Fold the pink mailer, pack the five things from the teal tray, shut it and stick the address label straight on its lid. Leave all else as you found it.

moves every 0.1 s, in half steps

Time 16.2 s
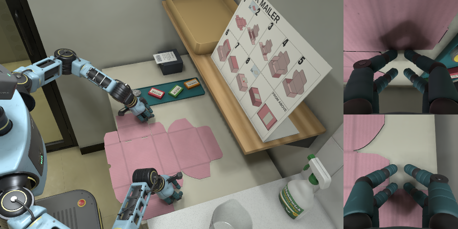C551 R514768368550585517533499406010t519487631i519513631m481512631r481487631e461709288 L482770464550586515467502595010t519513631i519487631m481488631r481513631e391717494

R440506492497500512500 L440508492497500512500
R448506493496500509500m500501500 L448506493498500510500
R455504492496500509500 L452506493498500510500
R468504494r500499501 L467506495
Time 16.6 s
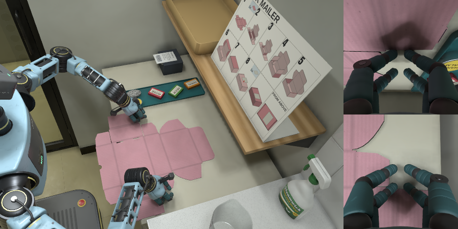C551 R506768367546588515533499406010t519487631i519513631m481512631r481486631e459709286 L474770463545588514467502594010t519513631i519487631m481487631r481513631e386716497

R482504496 L481506498i500499501
Rm500502500
hold
L496506500
hold
R496500498r500499501e504490502 L496502500e502492501
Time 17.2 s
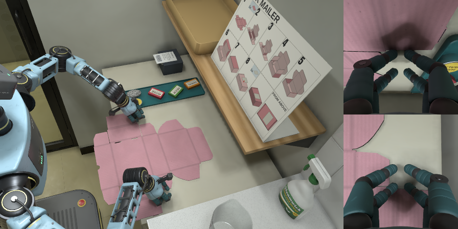C551 R504768367545588515533499406010t519487631i519513631m481514631r481487631e459709285 L473770462544589513467502594010t519513631i519487631m481487631r481513631e385716497

R498492499e504482502 L496494500t500501501e502484501
R498476499m500499500e502470501 L496478500e502472501
R498458499e502460501 L497460501t500501501e503460499
R498440499r500501499e500450500 L498442499t500499500e503450499
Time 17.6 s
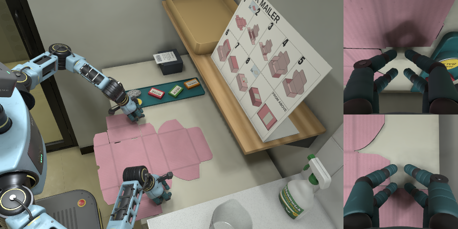C551 R504765367545588515533499406010t519487631i519513631m481514631r481486632e459704285 L472767462544589514467502594012t519514632i519486632m481487631r481513631e385712497

R498436499e500444500 L498436499i500501499e503446499
R498440499e502444501 L498438499t500499499e503444499
R498446499e502446501 L498444499e503448499
R498450499e501452503 L498450499e503450499
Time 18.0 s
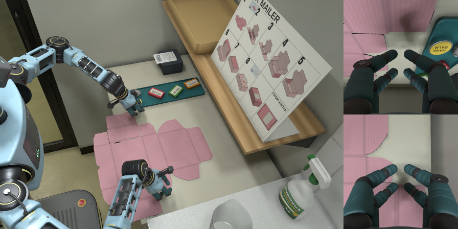C551 R504755366545588515533499406010t519487631i519513631m481513631r481487631e459695285 L472757462544589514467502594010t519513631i519487631m481488631r481513631e385703497

R497450501e501452503 L498450499e503452499
R498452499e501452503 L498452499e503452499
R498450499e501452503 L498452499e503452499
R498450499e500452500 L498452499e503452499
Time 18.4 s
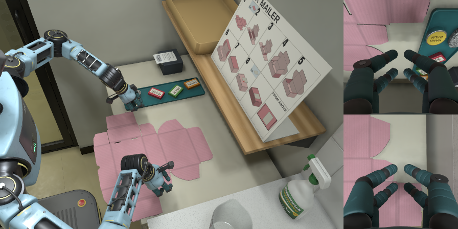C551 R504747367545588515533499406010t519487631i519513631m481513631r481487631e459687285 L472749462544589514467502594010t519513631i519487631m481487631r481513631e385694497

R498452499e501452503 L498452499e501452498
R498448499e501448503 L498446499e501450498
R498446499e501446503 L498444499e503446499
R498448499e501448503 L498448499e503448499
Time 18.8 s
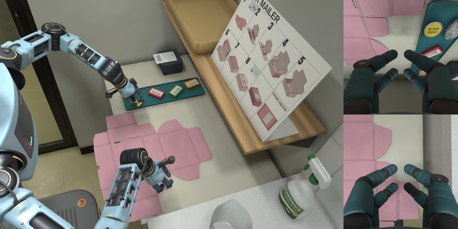C551 R504738367545588515533499406010t519487631i519513631m481513631r481487631e459678285 L472740462544589514467502594010t519513631i519487631m481487631r481513631e385686497

R498460499e501452503 L498460499e503452499
R498474499e501468503 L498476499e501468498
L498488499
hold
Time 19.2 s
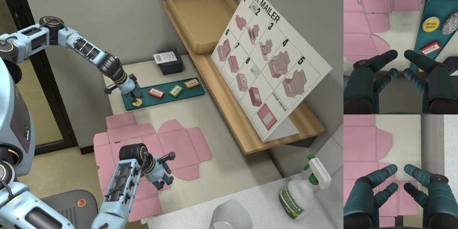C551 R504733367545588515533499406010t519487631i519513631m481513631r481487631e459671285 L472735462544589514467502594010t519513631i519487631m481487631r481513631e385679497

hold
R506516501514500509500t500497500i500502500m500502500r500497500 L484522468502500492500t500503500i500497500m500497500r500503500
R515532501526500515500t500486500i500514500m500514500r500486500 L468546436505502485500t500508500i500492500m500492500r500508500
R521546499537500520500t500476500i500525500m500525500r500475500 L459566410507502477500r500507500
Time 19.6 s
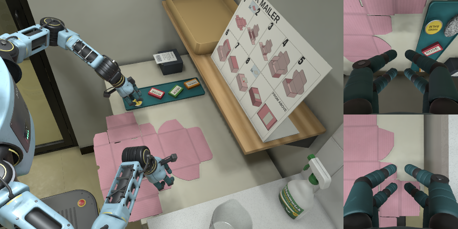C551 R505735367541589520533506406016t519483631i519516631m481516631r481484631e458672284 L471738458547587515468502595015t519516631i519485631m481485631r481515631e385681497

R523548498541500521500t500478500 L457568403507502475500
R529546500543502520500 L458570401507502475500
R535542505548504520500 L457570403507502475500
R542534513554508517500 L458560396506502474500
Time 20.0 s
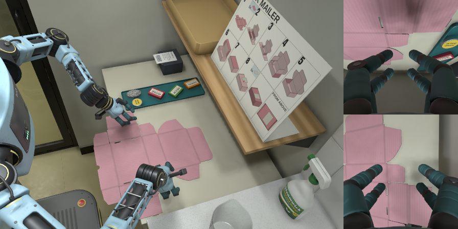C551 R510743368530586541530533410059t519462631i519537631m481537631r481463631e455676281 L464750442559579518469501595025t519521631i519479631m481480631r481520631e387692492

R549528519559512517500i500501500 L459546390507502472500
R554524521562516514500 L460534384507500472500
R560520524564516515500 L459528381508500473500e534574419
R560520524562518514500 L460524379508500473500e534570410
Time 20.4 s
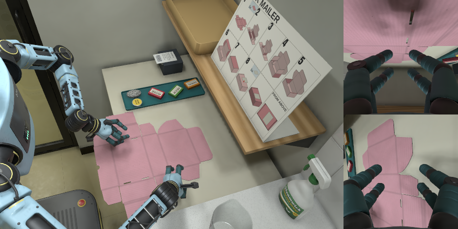C551 R518748372525570566519564425060t519462631i519538631m481538631r481462631e455683283 L458757423570568521469502595025t519521631i519479631m481480631r481520631e391705480

R557524525557516511500 L464524384507500475500e529564405
R544530525539512507500 L476534411504500482500
R531534528521508503500 L487544443
R520536532 L493546472
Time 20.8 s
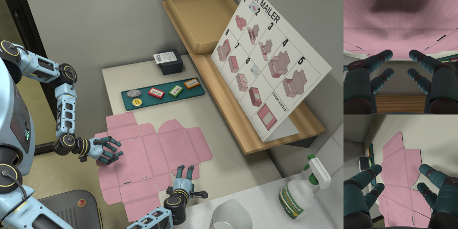C551 R527752377526553580510581443060t519462631i519538631m481538631r481462631e454695291 L455763407578558524469502595025t519521631i519479631m481480631r481520631e395715466

R518534533 L495540487
R510526525 L496530494
L495520496
L496516498500502500500
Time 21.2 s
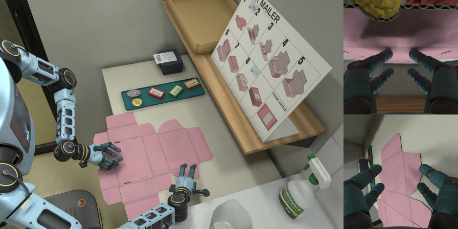C551 R529757381527553581509582443060t519462631i519538631m481538631r481462631e455699298 L454768405578558524469502595026t519521631i519479631m481480631r481520631e394717463

L496514500
hold
L497506501t500499500
hold
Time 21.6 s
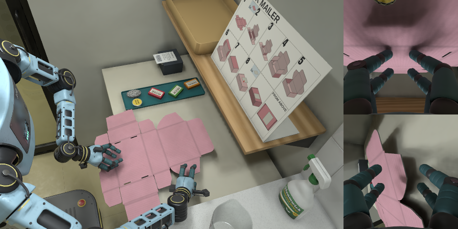C551 R530757381527553581509582443060t519462631i519538631m481538631r481462631e455699298 L454770405578558523470502595025t518521631i519479631m481480631r481520631e394717463

hold
hold
R505504522t500505500i500495500m500495500r500505500
R514510544
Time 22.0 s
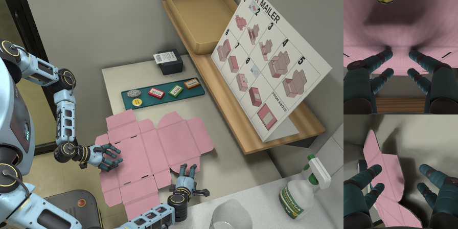C551 R530757382527553581509582443059t519462631i519538631m481538631r481462631e455699299 L454770405578558523470502595025t518521631i519479631m481480631r481520631e394717463

R519514564
R520514565t500505499i500491499m500491499r500509499
R513510548t500505500i500496500m500496500r500504500
R506504525t500512500i500488500m500488500r500512500 Lt501500501
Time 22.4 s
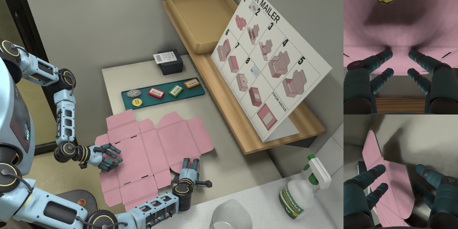C551 R533760392527553581509582444045t519469631i519530631m481530630r481470630e457701311 L454771405578558523470502595025t518520631i519479631m481480631r481520631e394717463

Rt500512500i500489500m500489500r500511500
Rt500512500i500489500m500489500r500511500
Rt500504499i500495499m500495499r500505499
Rt500512496i500482494m500482494r500518494
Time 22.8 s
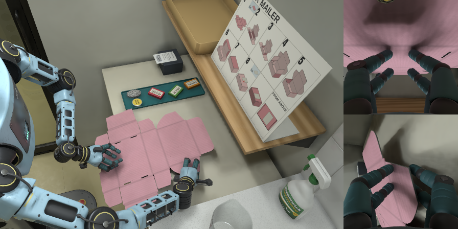C551 R534760393527553581509582443022t519482631i519520631m481519631r481480631e458701313 L454770405578558523470502595025t519520632i519479631m481480631r481520631e394717463

Rt500503500i500496500m500496500r500504500 Lt500501500
Rr500502501 L502498501
Rt500502499i500496499m500496499r500504499 L514482504
Rt500513495i500481492m500482492r500519492 L529466509t500501500
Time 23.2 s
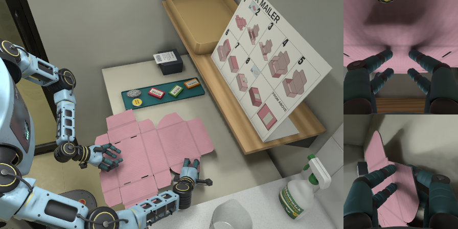C551 R534760393527553581509582443012t519486630i519514630m481513630r481486630e458701313 L455770405578558523470502595025t519521632i519479631m481480631r481520631e394717463

Rt500499500i500502501m500502501r500498501 L556462517
Rt500495503m500507503r500494503 L573470523e532474511
Rt500492503i500510504m500509504r500492503 L563492521
Rt500496501r500495502 L540512514
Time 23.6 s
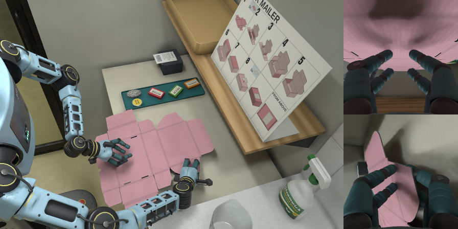C551 R534760393527553581509582443013t519485631i519515631m481514630r481485631e458701313 L465765408578558523470502595026t519521631i519479631m481480631r481520631e398714465

Rt500499500i500502501m500502501r500499501 L519526507
R496496500499498497500t500496500i500504500m500505500r500495500 L505530503
R489486504496490489500 L501522503
R482474509492480479500m500504499 L499516502t500499500
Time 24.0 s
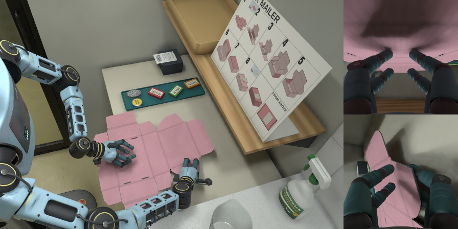C551 R533759393527553581512581443022t519481631i519519632m481520632r481481631e458701312 L468768409578558523470502595026t518521631i519479631m481480631r481520631e399714464

R479462512488470470500m500502499r500498500
R473454514487464463500t500495500i500505500m500505499r500495500e510476469 Lt501499500
R469450510487460461500t500495500m500504499 Li500500501
R463450504488458459500i500505499m500504499
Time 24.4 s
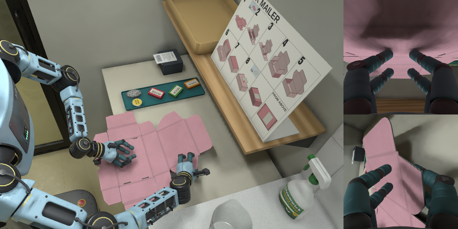C551 R529753395522553582538572442031t519477631i519524632m481526631r481477631e459697307 L468768409578558523470503595025t518521631i519480630m481480631r481520631e399714464

R459450498488456459500m500501499
R455452497488456459500t500494500i500506499m500505500r500494500 Li500499501
R452452493488456459500i500505499 Lt502498499
R449454491490456460500i500505499m500504500
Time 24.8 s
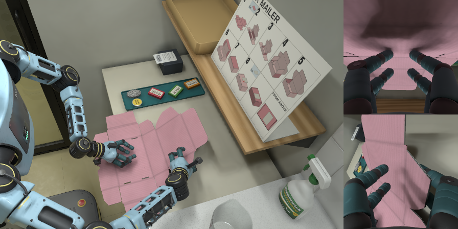C551 R521745394515555582568555451044t519471631i519531631m481531631r481472631e458694300 L468768409578558523470503595025t518522631i519480630m481480631r481520631e399714464

R443456489492454461500 Li500498502
R440458487492454461500t500494500i500505500m500506500r500494500 Lt502497500
R433462484495454460500t500495500i500504500m500506500 Lt501499500i500499501m500501500r500499500
R427464481496454461500 Lt501496499i500505499m500507498r500494498
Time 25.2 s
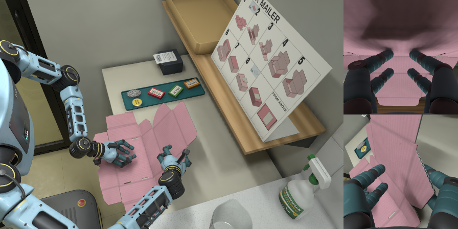C551 R511738391507556583589534470056t519466631i519538631m481537631r481467631e456691292 L468768409578558523470503595025t518521631i519480631m481480631r481520631e399714464

R421468476496452461500 Lt500494498i500508497m500509497r500491497
R415470473497452463500e478480452 Lt500495499i500507498m500507498r500493498
R406478469499450464500i500497501e471482449 Li500505499m500502500r500497500
R401488467501452465500i500496501m500498500e467484449 Lt500499500i500503500m500498501r500502501
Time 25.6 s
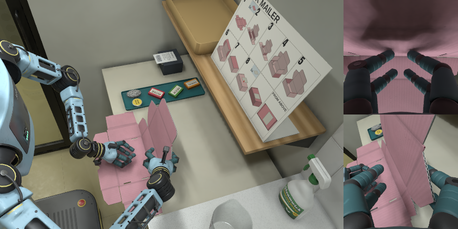C551 R497733386497557582599512495059t519465631i519540631m481540631r481465631e452688283 L468769408578558523470503595019t518518630i519482630m481487629r481513629e399714464

R395498464502452468500i500495501m500497500e462484449 Lt501500500i500501500m500496501r500504501
R392506462503456475500i500495500m500496500e461482451 Lt501501501i500501501m500496501r500504501
R386518460502464486500m500495500 Li500500501
R384530461504472497500i500496500m500495500 Lt501502501m500497501r500503501
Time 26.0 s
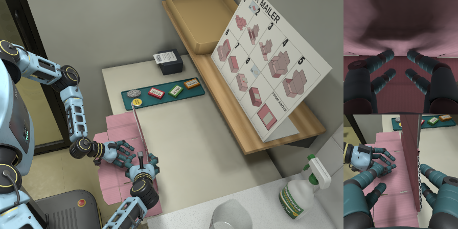C551 R479733379487557581598495520055t519465631i519536631m481539631r481465631e445685273 L468769408578558523470503595019t518517630i519482630m481483630r481517630e398714464

R383546462502480505500i500499500m500494500 Li500499501
R390558466500484509500m500494500
R405562471500488509500i500501500m500494500
R426558478499492506500m500494500 Lm500499500r500501500
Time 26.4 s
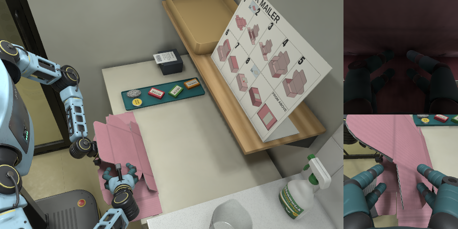C551 R461742373477556580595497530053t519465631i519534631m481536631r481465631e438683268 L468769408579558523470503595019t518517630i519482630m481482631r481518631e398714464

R453540487
R479520497
R509494504499500502500m500492500
R537470515498502499500 Lt501503501
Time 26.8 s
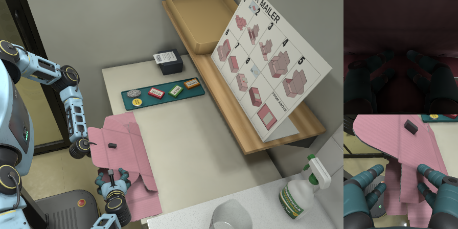C551 R456746371475556579595498531054t519465631i519535631m481538631r481465631e437684267 L468769408579557523470503595019t518517630i519482630m481481631r481519631e398714464

R567448523499506497500m500492500
R587436530500508496500
R605440536499510493500
R614452540499510493500m500499500e547512542
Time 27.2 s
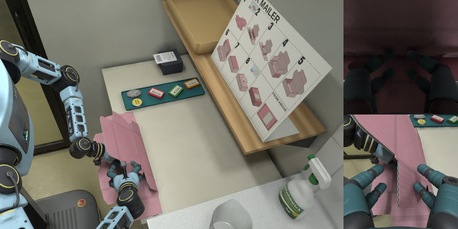C551 R469737375479556580596496528054t519465631i519535631m481531631r481465631e441685270 L468769408579558523470503595019t518517630i519482630m481481631r481519631e399714464

R622470542500512496500m500501500e552518553
R624482543498514499500m500502500
R624498532498516504500m500503500
R623508516497516505500m500504500
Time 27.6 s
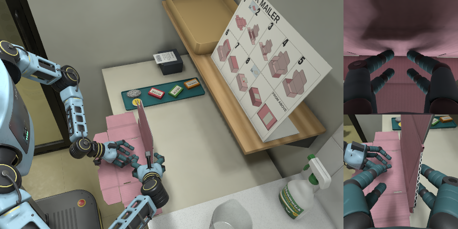C551 R490734382485557581598496521054t519465631i519535631m481532631r481465631e450688280 L468769408578558523470503595019t518517630i519482630m481481631r481519631e399714464

R616518484498516508500
R604520452497516507500
R575514416497512505500
R547502396
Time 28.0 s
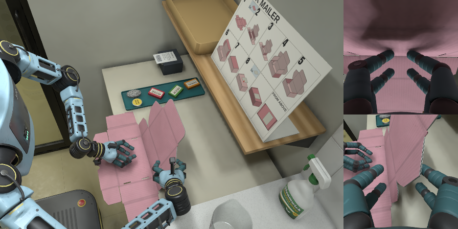C551 R508736376488557581599501514054t519465631i519535631m481535631r481465631e454690287 L468769408578558523470503595019t518517630i519482630m481481631r481519631e399714464

R521498417
R506496454
hold
hold
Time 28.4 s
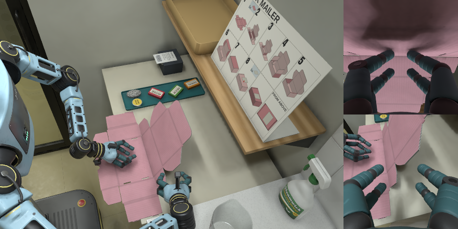C551 R511736365489557581599501512054t519465631i519535631m481535631r481465631e452689283 L468769408578558523470503595019t518517630i519482630m481481631r481519631e399714464

hold
R499500502
hold
R501502503
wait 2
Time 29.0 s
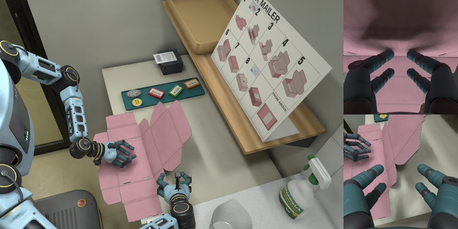C551 R511736365489557581599501512054t519465631i519535631m481535631r481465631e452689283 L468769408578558523470503595019t518517630i519482630m481481631r481519631e399714464

hold
R481512493481516507500t500505500i500495500m500495500r500505500 L495496506
R460524486463532513500 L496480509500498504500i500498501m500499500r500501500
R444532478449544518500t500505500i500495500m500495500r500505500e479452450 L494470517496498518500t500509501i500493501m500493501r500507501
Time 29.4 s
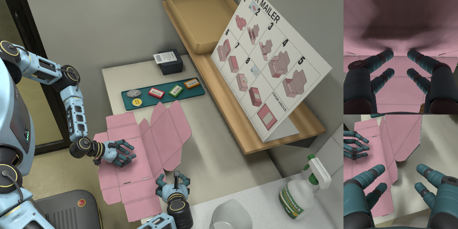C551 R509739364493564576600505505048t519468631i519532631m481532631r481468631e450687280 L468768409578559523470503595022t519519631i519480631m481481631r481519631e398714464

R438534477446548521500t500501500i500498500m500498500r500502500e487452463 L494466522490500535500t500518501i500482501m500482501r500518501
R437536475446550521500t500507499i500490498m500490498r500510498 L493472528484500552500t500524500i500476500m500476500r500524500
R440538476447546519500t500505500i500495500m500495500r500505500 L500478533480500566500t500520500i500479500m500479500r500521500
R439534484454516503500t500505500i500495500m500495500r500505500 L508490535478500571500i500487499m500487499r500513499
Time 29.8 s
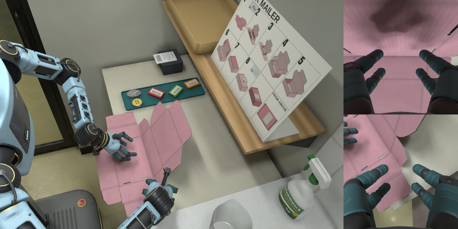C551 R499745360503585553596513474036t519474631i519526630m481526630r481474631e448680275 L466764413560578518469502595064t519541632i519461632m481461632r481539632e400709470

R435530493464480487500t500502500i500497500m500497500r500504500 L520500532476500575500
R428526502471450477500t500510497i500484496m500484496r500516496 L530512530476500575500
R427526505475438473500t500504499i500495499m500495499r500505499 L536518526476500575500
R426524507478432472500t500509497i500487496m500487496r500513496 L534524518477500562500
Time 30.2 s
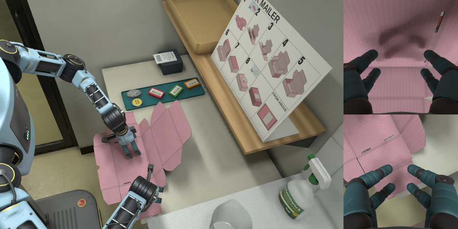C551 R488751358504593536600499491020t519481629i519517629m481517629r481484629e448680274 L469766418521598507468500595075t519546632i519455631m481455631r481545631e406704469

R424526506478432472500t500496502i500507502m500507502r500493502 L525526512482500547500
R424524506478430472500i500507502m500507502 L512530508490500526500
R424524506478432472500 L504530506
R424524506478430472500 L498528504
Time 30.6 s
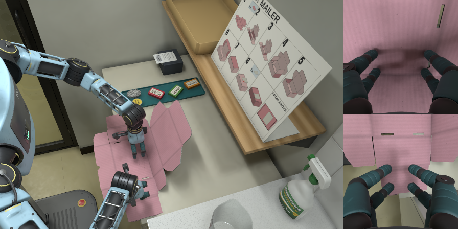C551 R475755359508596526593483532028t519478631i519521631m481521631r481479631e448681275 L472771419499600499468501595075t519546632i519455631m481455631r481545631e411703463

R423526508476432471500t500506500i500495500m500495500r500506500e508516515 L496522503
R425524513477432469500t500504499i500497499m500497499r500503499e514516522 L497518501
R426522521475434468500t500510497i500486496m500486496r500515496e517526530
R426520525475434468500t500505500i500496500m500496500r500505500e519534540
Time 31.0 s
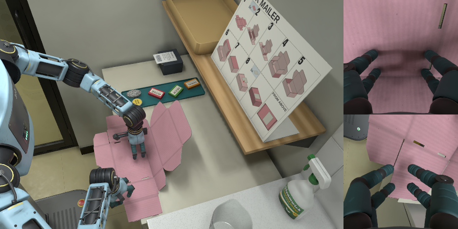C551 R463760360517597518568475569019t519482630i519518630m481518630r481483630e449684278 L472772419499600499468501595075t519547631i519455631m481455631r481546631e412703462

R426520529473434468500t500503501r500503501 Lt500499500
R426518531473434468500t500501502i500500502m500500502r500501502 L496518503i500499501m500499501
R426518531473436468500t500503500i500498501m500498501r500502501 Lt500498500
R424516530473436468500t500503500i500497501m500497501 Li500498501m500498501
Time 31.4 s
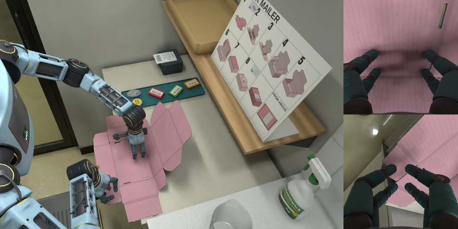C551 R451763364530595512532478592012t519486631i519514631m481514631r481487631e453692287 L472772419500600499468501595075t519546631i519455631m481455631r481546631e411704462

R424518530473436468500t500505498i500495498m500495498r500506498 L496518503500500500500r500500501
R424518530473434468500t500512495i500484493m500484493r500517492
R426520531476436467500t500503499i500495498m500495498r500505498e508546592 L497518501
R429530533479442466500t500505498i500490496m500490496r500510496
